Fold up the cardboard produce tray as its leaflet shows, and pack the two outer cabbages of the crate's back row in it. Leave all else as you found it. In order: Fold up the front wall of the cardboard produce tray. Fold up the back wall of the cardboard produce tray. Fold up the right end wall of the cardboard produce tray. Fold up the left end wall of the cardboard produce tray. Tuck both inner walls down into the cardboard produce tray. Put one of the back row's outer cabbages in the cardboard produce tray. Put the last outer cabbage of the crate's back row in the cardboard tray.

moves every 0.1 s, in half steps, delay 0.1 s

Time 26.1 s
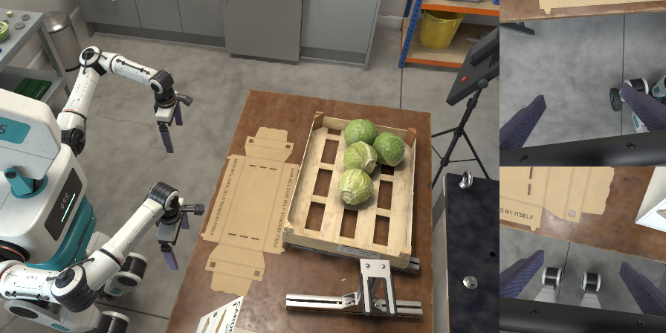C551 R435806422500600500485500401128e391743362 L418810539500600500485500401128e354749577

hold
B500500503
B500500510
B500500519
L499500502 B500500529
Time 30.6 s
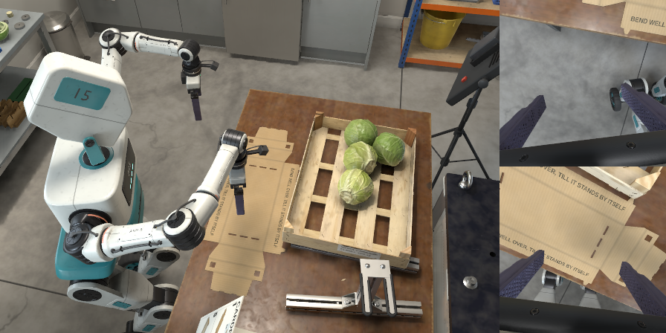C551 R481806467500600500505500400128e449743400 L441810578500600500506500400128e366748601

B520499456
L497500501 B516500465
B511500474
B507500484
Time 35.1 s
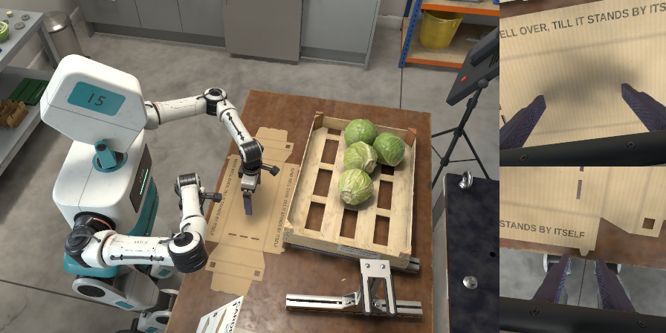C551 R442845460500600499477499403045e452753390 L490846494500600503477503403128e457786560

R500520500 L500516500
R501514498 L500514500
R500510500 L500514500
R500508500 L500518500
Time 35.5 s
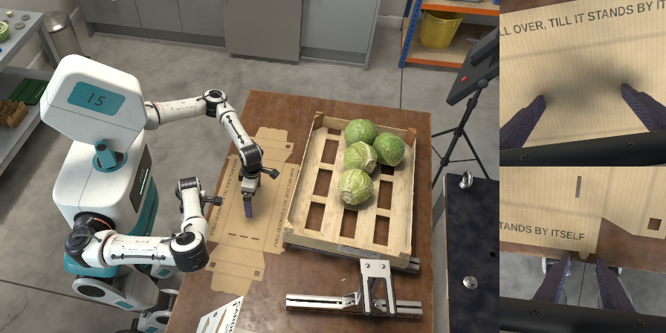C551 R442849460500600499477499403045e452755391 L490850494501600502477502403128e456788560

R502508501 L500522500
R506510499 L500526500
R509510497 L500528500
R508508498 L500530500
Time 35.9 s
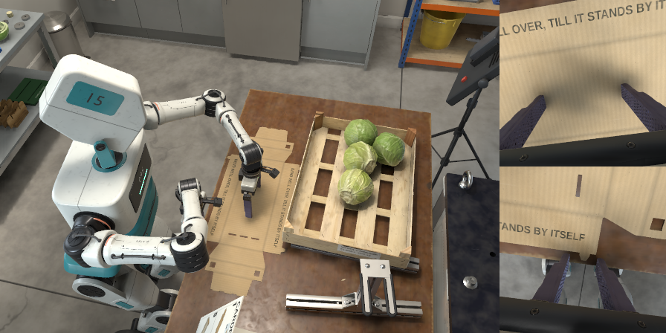C551 R442851460500600500477500403045e453755391 L490850494501600500477500403128e456788561

hold
R506504499500500500500
R506504499500500500460
R506504499500500500460
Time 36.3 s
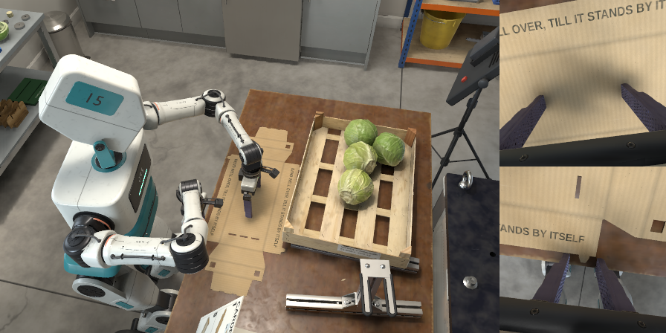C551 R443851460500600500477500403045e453756391 L490850494501600500477500403128e456788561

R506504499500500500460
R503504499500500500461
hold
hold
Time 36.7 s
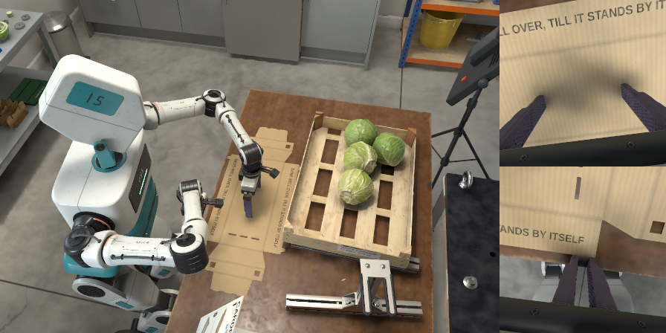C551 R443851460500600500477500403016e453756391 L490850494500600500477500403128e456788561

R502494501
R503478499
R506464499 L500530500506498499500
R511460498
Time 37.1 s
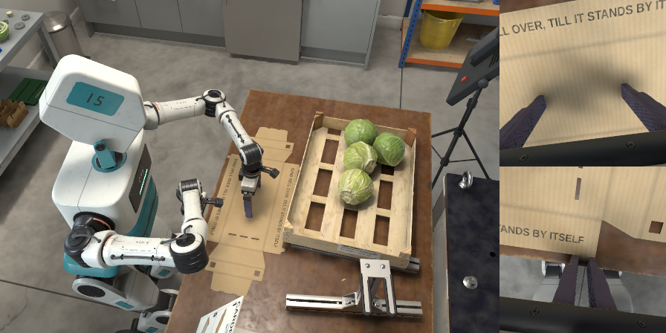C551 R443849460500600500477500403016e452755390 L490850494500600500477500403128e456788561

R516458498
R521458497
R526454498
R527460496
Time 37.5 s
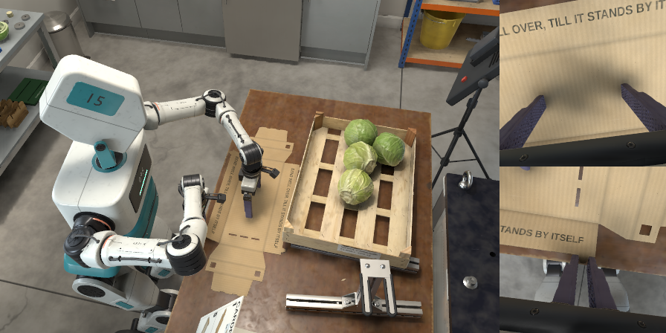C551 R446842459499600500477500403016e451752387 L490850494501600500477500403128e456788561

R520472499
hold
hold
hold
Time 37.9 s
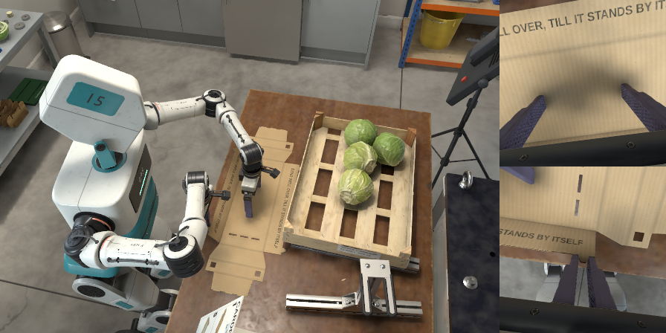C551 R449838458499600500477500403016e450750386 L490850494500600500477500403128e456788561

R497502505501500498540 L499536502
R488508507501500498540 L499538502
R476516511500500500540
R468526512502500501540
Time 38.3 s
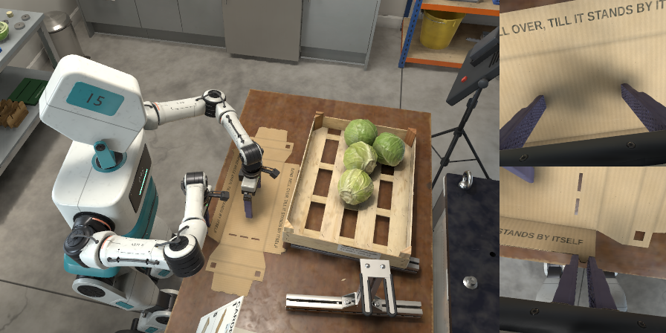C551 R448839458500600500477500403016e450751386 L490850494501600500477500403128e456788561

R474540507502500501540e506512516
R484548502499500502540
R500528500499500502540
R517502497502500501539
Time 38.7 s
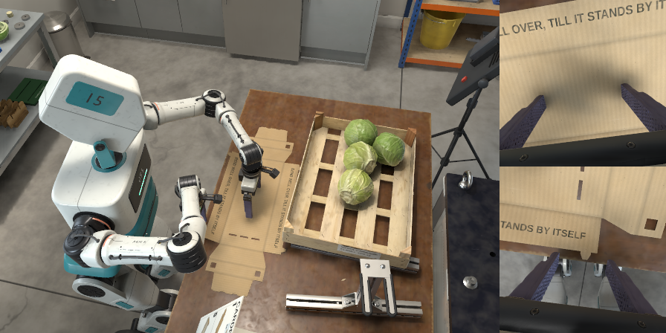C551 R442846460500600500477500403089e452753390 L490850494501600500477500403128e456788561

R523484494
R523474494
R529474493
R536476493
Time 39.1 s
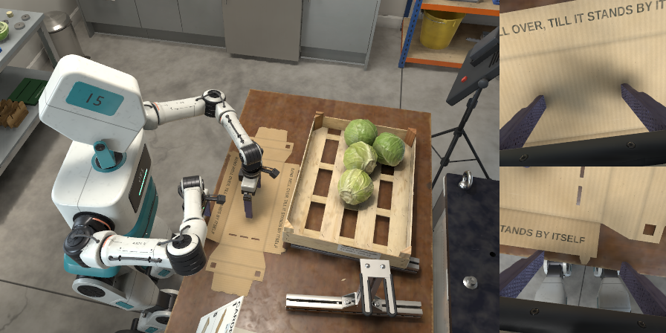C551 R445844459499600501478500402128e451753388 L490850494501600500477500403128e456788561

R533482493
R532486492
R532490492
R533494493
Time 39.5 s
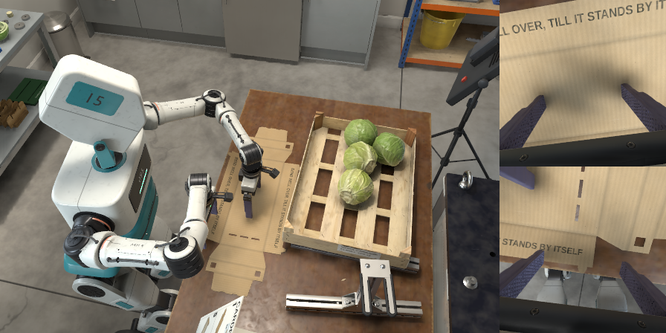C551 R453839457500600501477500403128e450751385 L490850494501600500477500403128e456788561

R536496493
R540498491
R540506491
R537514491
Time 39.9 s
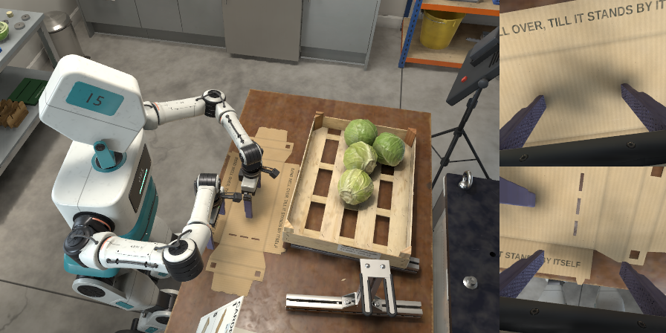C551 R459838456500600500477500403128e450752383 L490850494501600500477500403128e456788561

R536522493
R533528493
R526532493e504510505
R521532494
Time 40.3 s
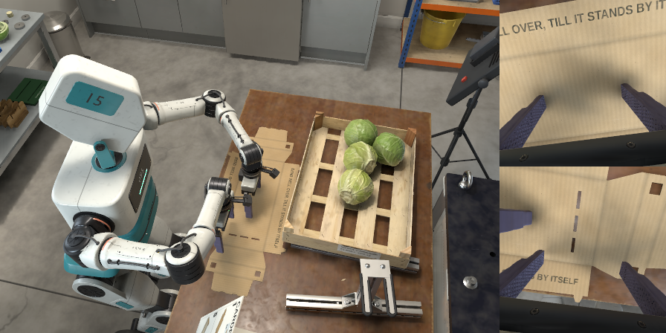C551 R467842454500600500477500403128e451755383 L490850494501600500477500403128e456788561

R514528497
R510526499
R507522500
R504518501
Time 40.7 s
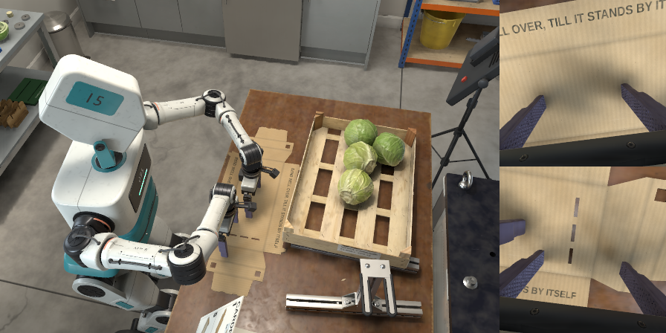C551 R470848454500600500477500403128e452758384 L490850494501600500477500403128e456788561

hold
R503506499
hold
R503502499
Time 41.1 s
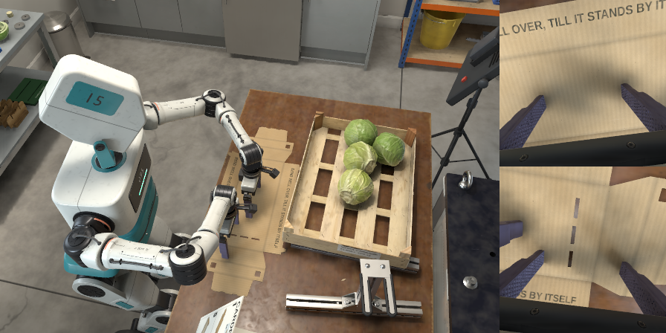C551 R470850454500600500477500403128e452759384 L490850494501600500477500403128e456788561

hold
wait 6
R502498501
R496478502
R488458504
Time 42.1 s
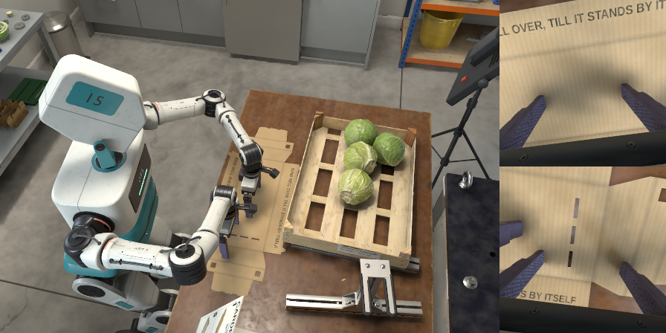C551 R470850454500600500477500403128e452759384 L490850494501600500477500403128e456788561

R468448508
R448450513
R442456514
R449460512499500502500
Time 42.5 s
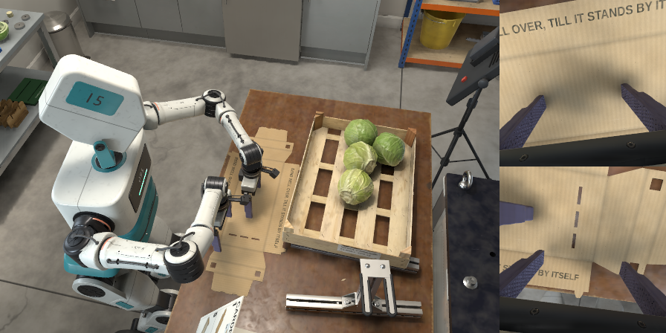C551 R462839455501600501477501403128e450752383 L490850494501600500477500403128e456788561

R482458505
R511456498
R517474497
R510492499
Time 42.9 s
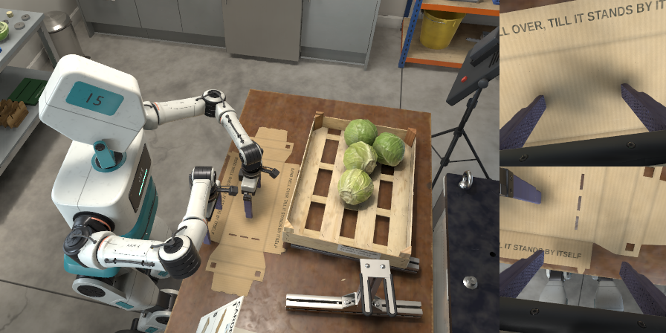C551 R457829456500600500477500403128e448747383 L490850494501600500477500403128e456788561

hold
hold
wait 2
R506504499
R507506500
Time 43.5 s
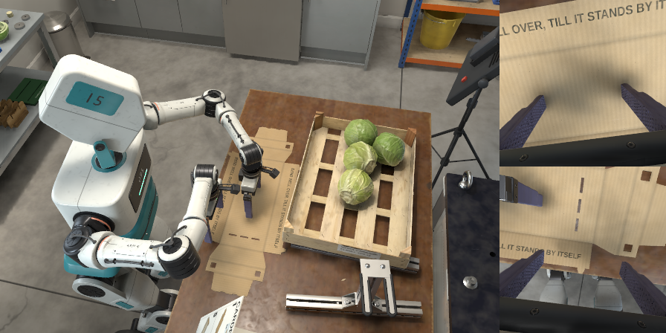C551 R458828456500600500477500403128e448747383 L490850494501600500477500403128e456788561

hold
hold
hold
R475520505e500496507
R447538511
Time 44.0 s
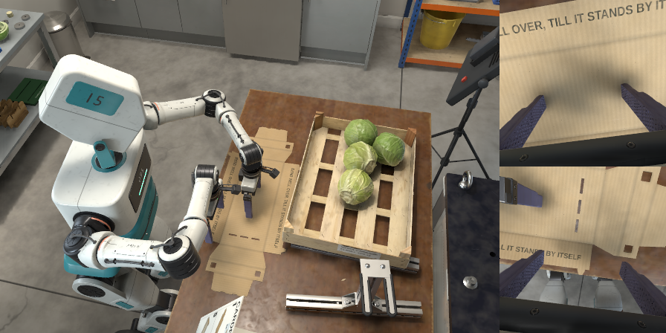C551 R458828456500600500477500403128e448747383 L490850494501600500477500403128e456788561

R438546514
R441550513
R457556510
R475558505
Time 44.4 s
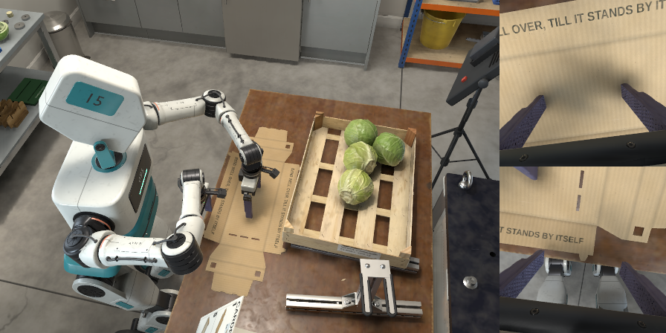C551 R445837459500600500477500403128e450748387 L490850494501600500477500403128e456788561

R491550503
R500538500
R511522498500498500500
R517510497
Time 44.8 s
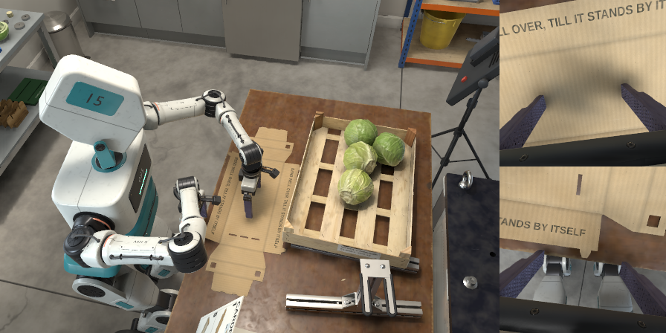C551 R441848460500600500477500403128e452754390 L490850494501600500477500403128e456788561

R518500498
R517496497
R514488497
R514482497
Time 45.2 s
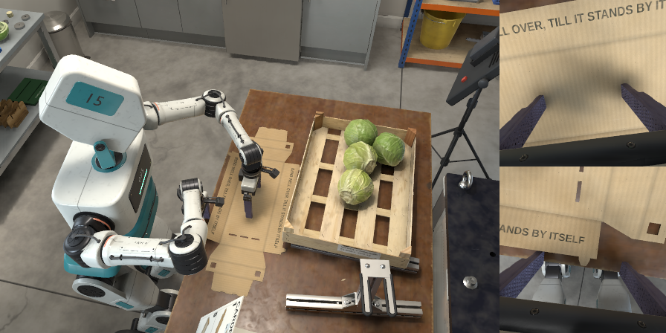C551 R444848459500600500478500402128e452754389 L490850494501600500477500403128e456788561

R519480496e494484494
R525480495e494484491
R529480496
R532482495
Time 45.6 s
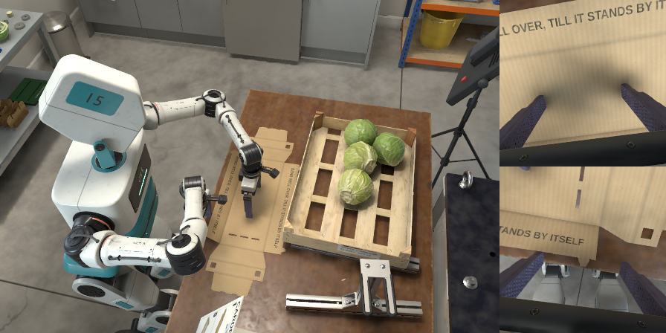C551 R447844458499600500479500402128e451752388 L490850494501600500477500403128e456788561

R526488498501504498500
hold
hold
hold
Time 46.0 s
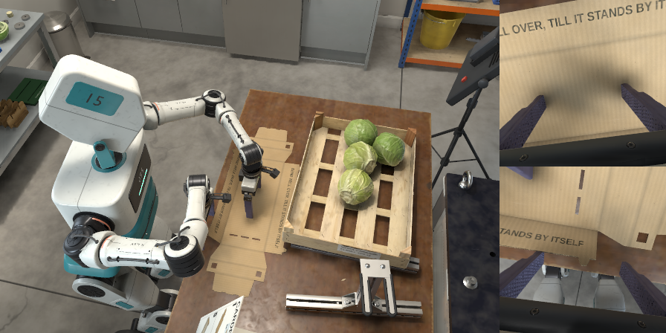C551 R449842458499600500480499402128e451751386 L490850494501600500478500403128e456788561

R527496496
R540492493
R550492493
R554496491
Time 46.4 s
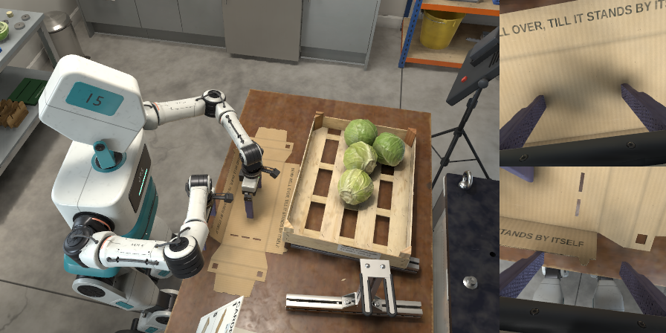C551 R452840457498600500481500402127e450751384 L491850494502600500478500402128e456788561

R554498491
R548500489 L492536504
R545506489
R544516491
